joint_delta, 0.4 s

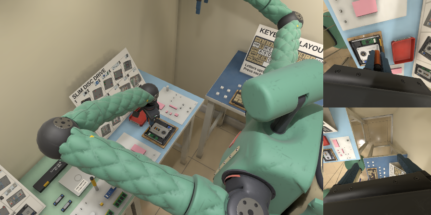R joints -27 88 54 104 95 -117 14, 543 -718 1226, 0 0 -100, 0 -100 0, 110. L joints 106 10 -117 115 -85 62 -22, 562 -145 901, 0 0 -100, 85 -53 0, 15. Torso joints 663. Camera 174 535 1978, 27 -57 -78, -90 -44 0

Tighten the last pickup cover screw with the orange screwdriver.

R500500500500500501500500 L484507513499488515052493
